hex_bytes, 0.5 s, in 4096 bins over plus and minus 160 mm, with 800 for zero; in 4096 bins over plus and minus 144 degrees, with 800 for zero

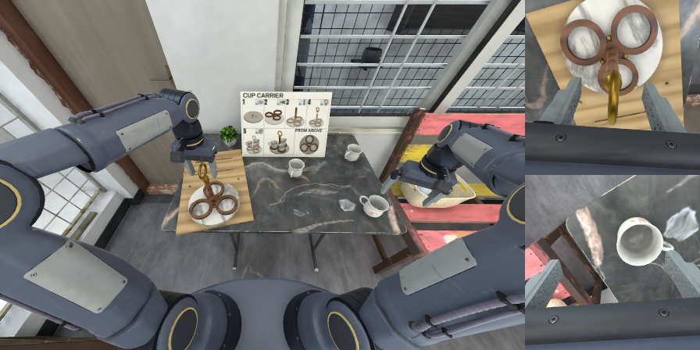R 454 461 322, 0 100 0, -91 0 41, 110. L -191 416 383, 0 100 0, -99 0 13, 65. Base. Head 0 48. Camera 897, 0 75 67, 100 0 0

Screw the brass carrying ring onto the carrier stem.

8008008008008008000008037FD80180380346F699800800800800800
